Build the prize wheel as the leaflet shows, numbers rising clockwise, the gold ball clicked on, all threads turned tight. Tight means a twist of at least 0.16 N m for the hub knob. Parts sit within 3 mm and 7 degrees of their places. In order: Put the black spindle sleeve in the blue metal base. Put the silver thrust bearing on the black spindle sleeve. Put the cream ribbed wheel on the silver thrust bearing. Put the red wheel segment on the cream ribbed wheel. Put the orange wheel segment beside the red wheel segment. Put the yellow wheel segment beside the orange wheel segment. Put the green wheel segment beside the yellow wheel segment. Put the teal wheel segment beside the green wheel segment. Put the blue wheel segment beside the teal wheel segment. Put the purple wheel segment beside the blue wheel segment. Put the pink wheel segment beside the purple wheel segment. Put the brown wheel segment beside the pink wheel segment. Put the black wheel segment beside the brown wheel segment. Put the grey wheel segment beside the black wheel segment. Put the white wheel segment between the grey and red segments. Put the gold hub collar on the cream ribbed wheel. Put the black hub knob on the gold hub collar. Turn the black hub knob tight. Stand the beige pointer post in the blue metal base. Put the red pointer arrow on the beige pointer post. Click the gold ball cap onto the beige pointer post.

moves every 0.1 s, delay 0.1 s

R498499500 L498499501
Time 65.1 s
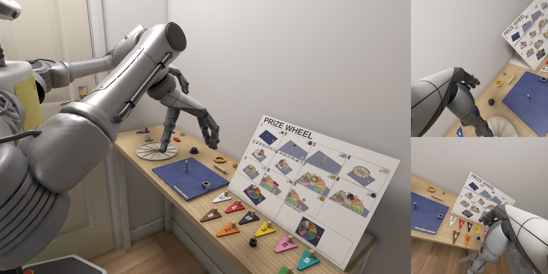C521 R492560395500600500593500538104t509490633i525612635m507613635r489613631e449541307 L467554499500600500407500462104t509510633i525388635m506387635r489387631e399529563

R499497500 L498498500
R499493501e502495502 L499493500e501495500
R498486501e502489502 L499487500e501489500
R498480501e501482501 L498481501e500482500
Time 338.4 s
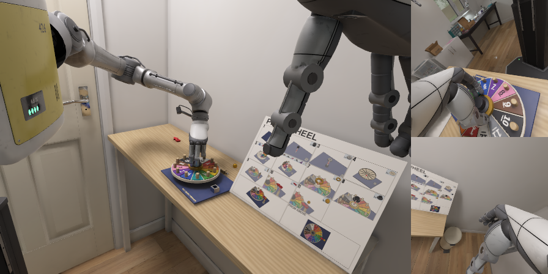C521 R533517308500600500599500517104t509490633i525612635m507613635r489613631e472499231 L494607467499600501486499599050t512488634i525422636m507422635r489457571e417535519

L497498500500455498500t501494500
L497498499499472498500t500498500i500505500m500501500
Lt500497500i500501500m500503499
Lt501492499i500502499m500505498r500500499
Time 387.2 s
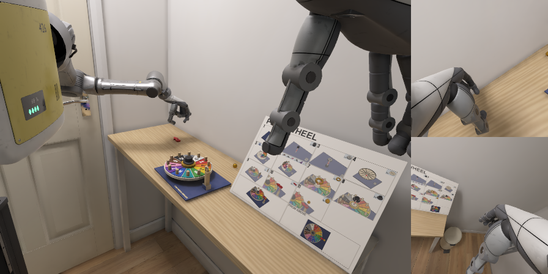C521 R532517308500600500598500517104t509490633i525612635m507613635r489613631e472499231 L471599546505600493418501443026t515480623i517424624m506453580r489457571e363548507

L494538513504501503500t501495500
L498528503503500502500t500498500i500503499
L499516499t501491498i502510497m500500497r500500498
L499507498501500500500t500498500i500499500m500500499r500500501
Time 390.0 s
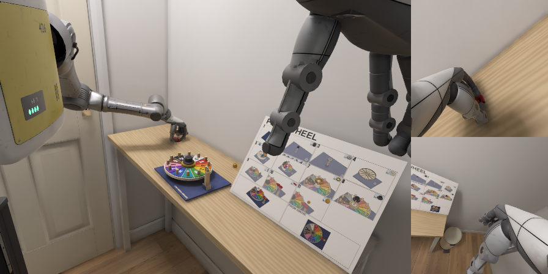C521 R532517308500600500598500517104t509490633i525612635m507613635r489613631e472499231 L469626554501600501418501443007t517465622i518432623m507453580r489457571e369560502

Lt500493497i501507497m500500496r500500497
Lt500492497i501508497
Lt500492497i501508497m500500497r500500497
L499500499t500492498m500500497r500500497
L499499499t500492498m500500497r500500497
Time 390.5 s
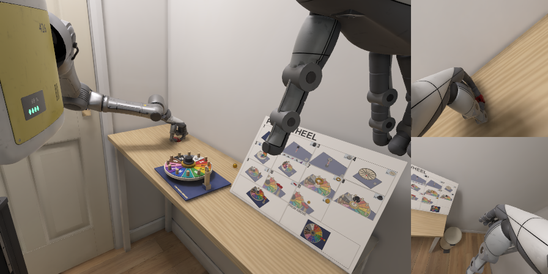C521 R532517308500600500598500517104t509490633i525612635m507613635r489613631e472499231 L469626554500600501418501443005t517465621i518433622m507453575r489456567e369560502

L499497499t500492498m500500497r500500497
L499495499t500493498m500500497r500499497
L499492499t500493498m500500497r500499497
L499488499t500492498m500500497r500499497
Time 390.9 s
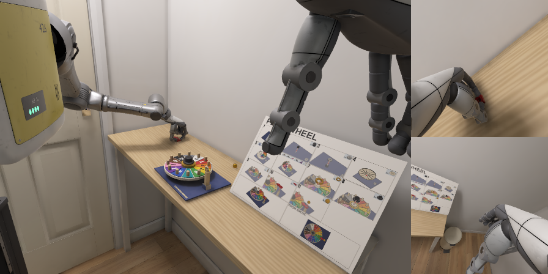C521 R532517308500600500598500517104t509490633i525612635m507613635r489613631e472499231 L469625554500600500418500443005t517464622i518433623m507453572r489456564e369560502

L499479499t500492498m500500497
L500469498t500492498m500499498r500499498
L501454495t500492498m500499498
L504443489t500492497m500499499r500498499
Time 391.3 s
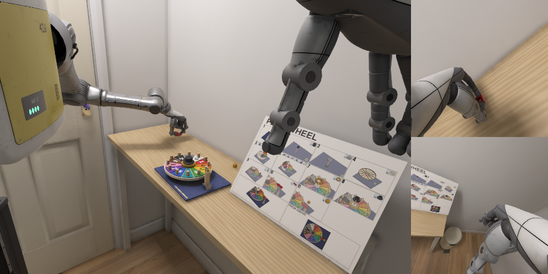C521 R532517308500600500598500517104t509490633i525612635m507613635r489613631e472499231 L469612553500600501418501443006t517464622i518433623m507452568r489455561e366554505

L508442478t500492497
L513450465t500493497
L518467453t500493498
L522484444t500493498e513508501
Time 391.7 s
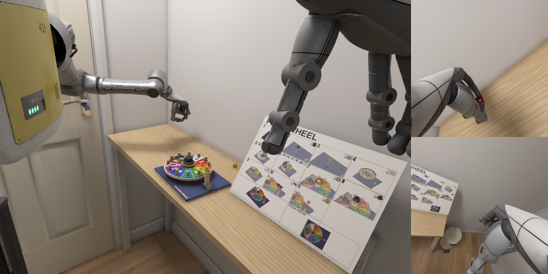C521 R532517308500600500598500517104t509490633i525612635m507613635r489613631e472499231 L472593542500600501418501443006t517464622i518433623m507452568r489453560e364548508

L524495439t500492498e519516499
L525498438t500492498e524521497
L525499439t500492498e529524495
L524499439499499500500t500492497e533524494
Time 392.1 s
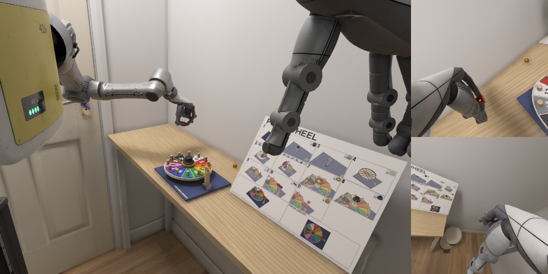C521 R533517308500600500598500517104t509490633i525612635m507613635r489613631e473499231 L481591517500600501418501443006t517464622i518433623m507452568r489453560e371554507

L524499439t500492497
L524499439t500492497
L524500439t500493498
L524500439t500493498
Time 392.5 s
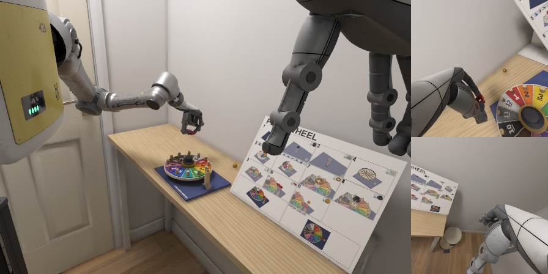C521 R533517308500600500598500517104t509490633i525612635m507613635r489613631e472498231 L491591488500600501419501442006t517464622i518433623m507452568r489453560e390567501

L524499439t500493498
L524499439t500492498
L524500439t500492498e553521472
L523502441500500500500t500492497e550518470
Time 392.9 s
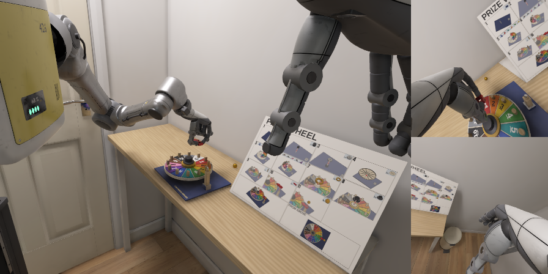C521 R533517308500600500598500517104t509490633i525612635m507613635r489613631e472498231 L500591462500600501419501442006t517464622i518433623m507452568r489453560e411578489

L519506451t500492497e539515472
L514510463t500492497e526512477
L507511479t499493498
L502511493t499493498
